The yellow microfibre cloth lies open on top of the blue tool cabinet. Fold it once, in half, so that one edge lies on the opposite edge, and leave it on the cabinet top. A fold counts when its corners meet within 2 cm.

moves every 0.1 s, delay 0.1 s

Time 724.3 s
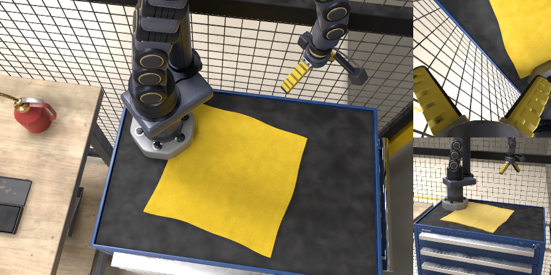C568 R552681358500600500420500440088e523593354

hold
R499506493500497500500
R496515483500493500500
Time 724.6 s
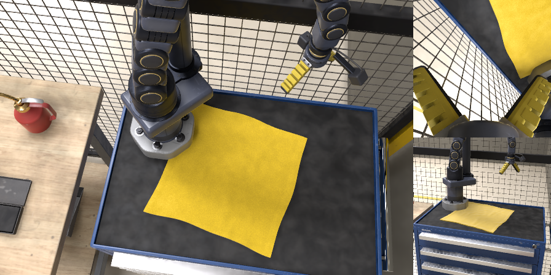C568 R552682357501600500421500439088e523593353

R492522473500490500500
R490527466500489500500
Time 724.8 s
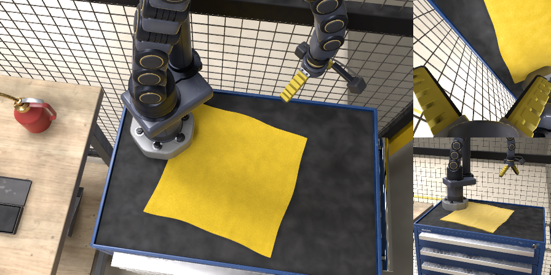C568 R551687351501600500425500433088e525596349

R489530462500489500500
R489530461500489500500
